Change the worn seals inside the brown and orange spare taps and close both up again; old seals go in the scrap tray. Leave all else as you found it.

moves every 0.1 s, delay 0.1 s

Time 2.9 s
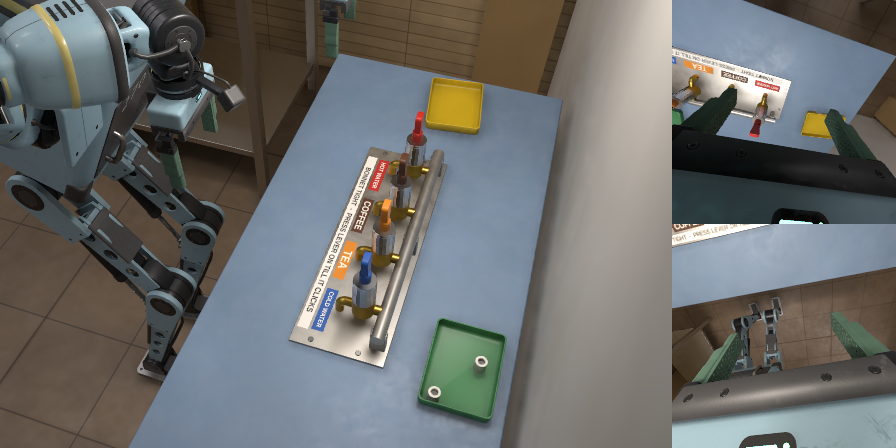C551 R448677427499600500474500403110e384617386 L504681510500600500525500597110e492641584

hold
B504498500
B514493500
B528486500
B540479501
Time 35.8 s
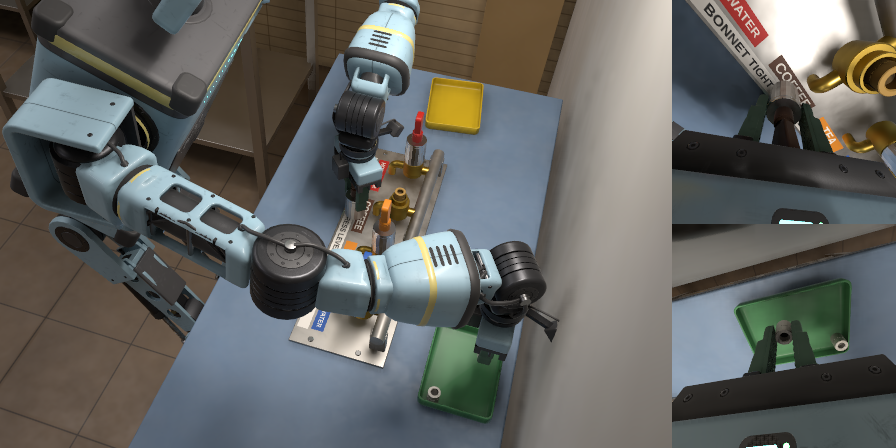C551 R561744385500600500470500405019e485679378 L512747468500600500540501408038e529663537

hold
hold
L500498500
L500488500
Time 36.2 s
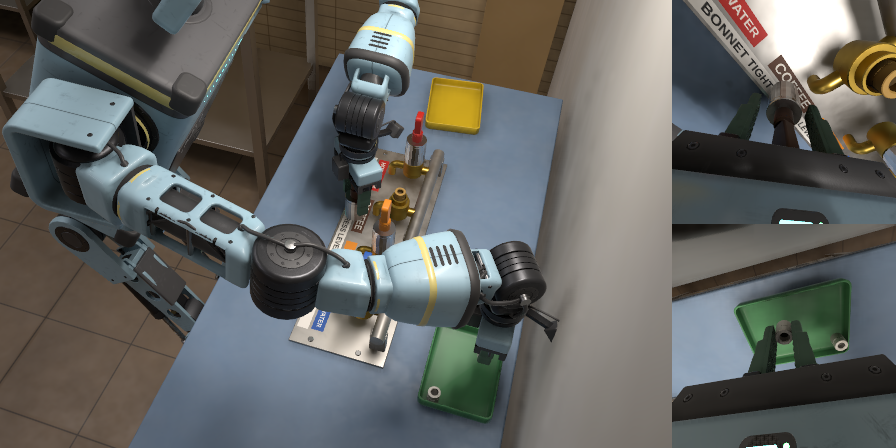C551 R561744385500600500470500405019e485679378 L512747468499600500540500408055e529664537

L500475500
L500462500
L502455500
Re501500500 L510458498e495475504
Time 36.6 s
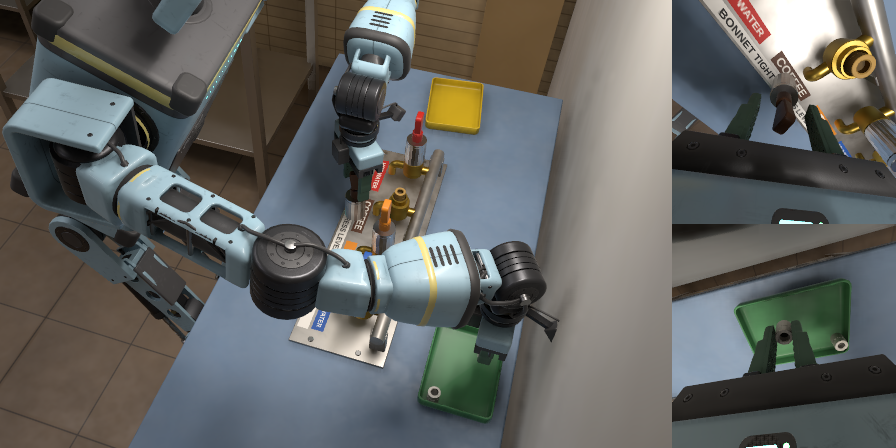C551 R561744385500600500470500405019e485679378 L512734468500600500540500408055e528658539

L519467494501500500500e496483500
L531485489e499496495
L541500486500500500480
L537507488
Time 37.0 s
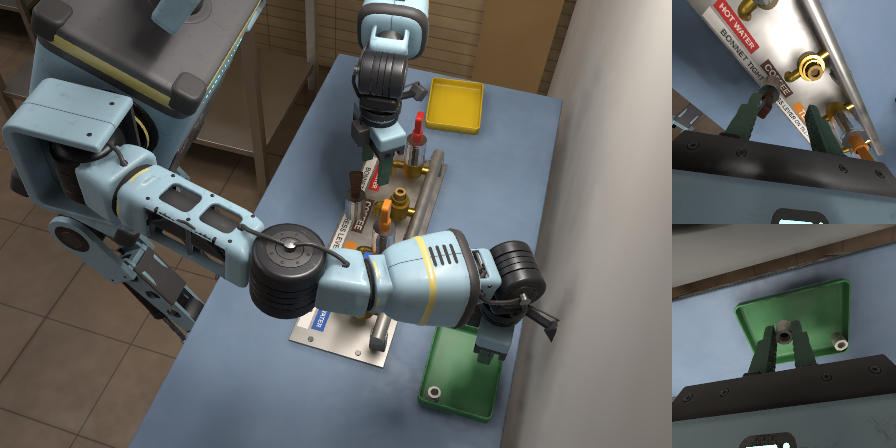C551 R561743385500600500470500405019e485679378 L522723465499600500540501408055e527651540

L527506492
L513503496
L504501499
hold
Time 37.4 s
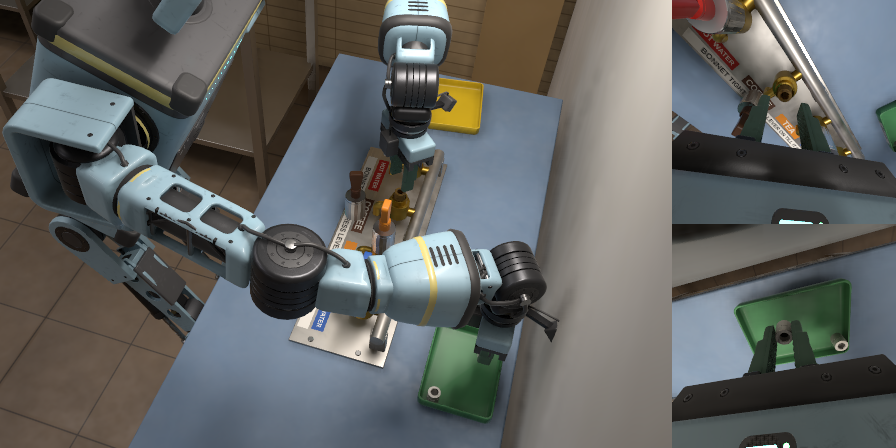C551 R561744385500600500470500405019e485679378 L532725462499600500540501408035e528655537

hold
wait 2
L500509500
L500519499
L501521499
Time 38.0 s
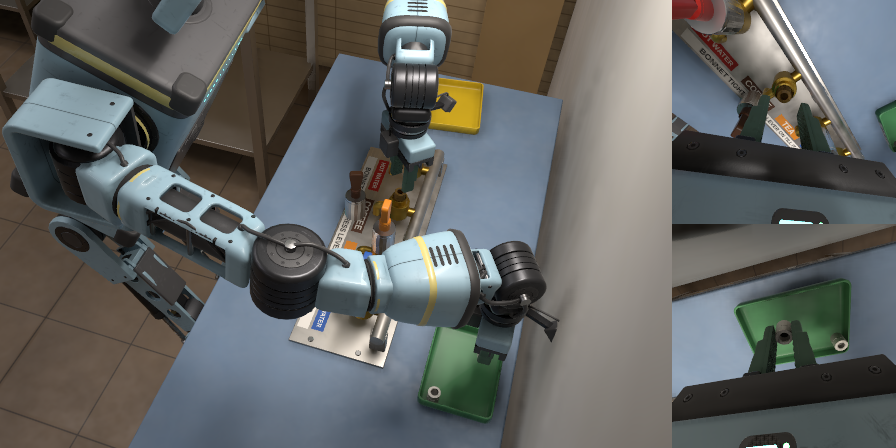C551 R561743385500600500470500405019e485679378 L532727462500600500540500408035e528656537

L501517500
L500513500
L499508500
hold
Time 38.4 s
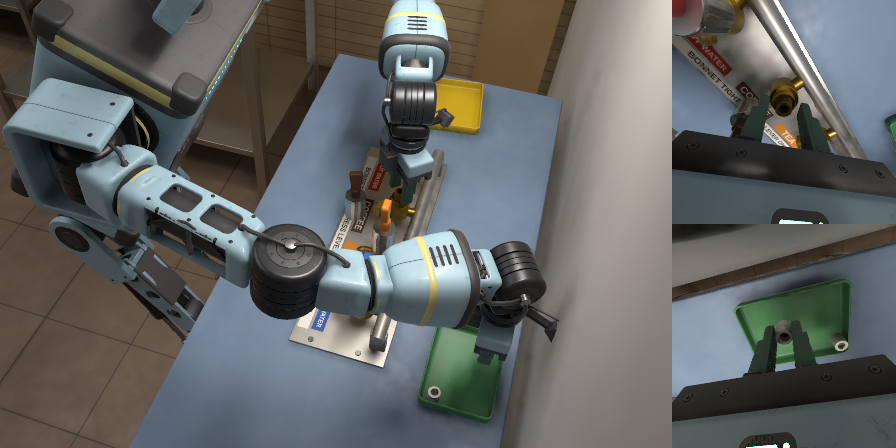C551 R561744385499600500470500405019e485679378 L532735462500600500540501408035e528660535

L500501500
hold
L500500500500500500476
hold
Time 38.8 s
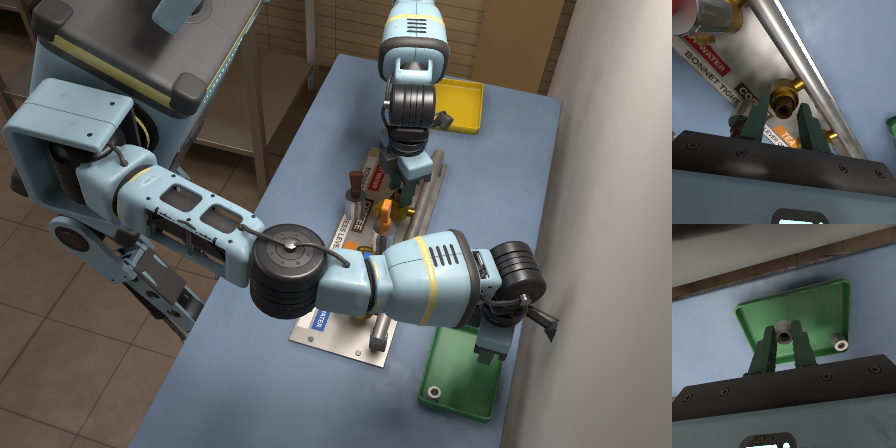C551 R561744385500600500470500405019e485679378 L532735462500600500540500408035e529660535

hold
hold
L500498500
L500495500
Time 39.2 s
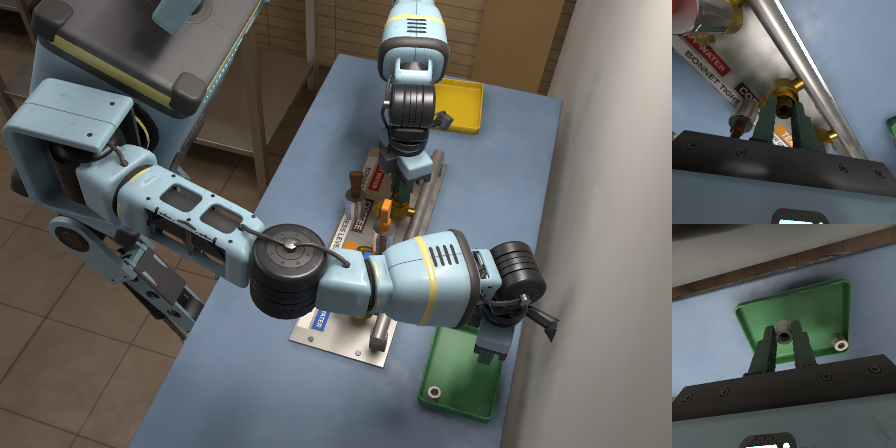C551 R561744385500600500470500405019e485679378 L532735462500600500540500408019e529660535

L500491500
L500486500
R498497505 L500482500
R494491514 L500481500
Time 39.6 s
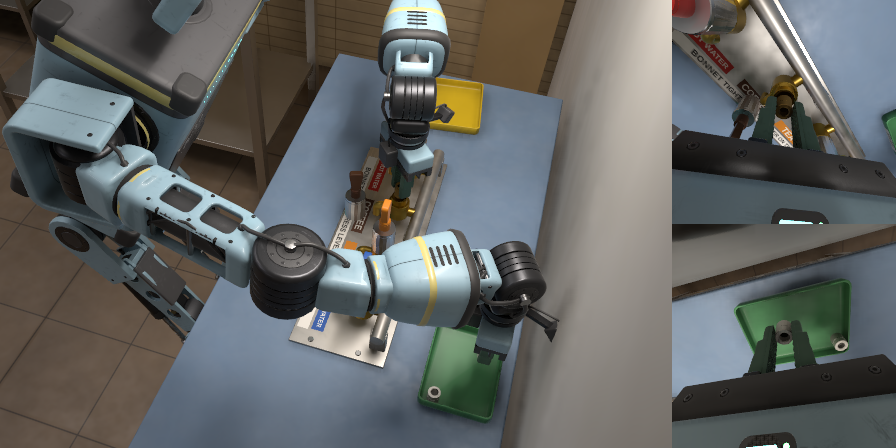C551 R561744385499600500470500405019e485679378 L532730462500600500540500408020e528659536

R490485525 L508484503
R486479533 L521489507
R484477539 L534495511
R484476540501500500500 L542499515
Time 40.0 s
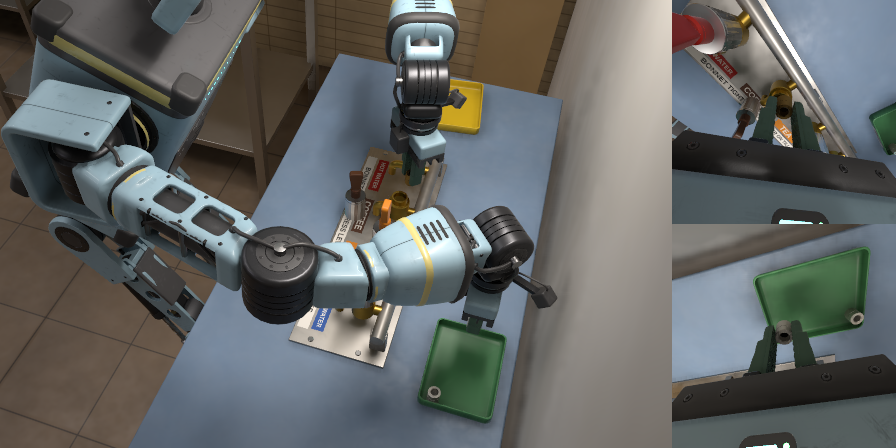C551 R556736397500600500470500405019e483676374 L538724464500600500540500408019e528656538

R483478542e499486499 L541500524
R483480543 L534500533500500499500e500500523
R482485545 L524500541e498498532
R482491546 L514499547e496498539
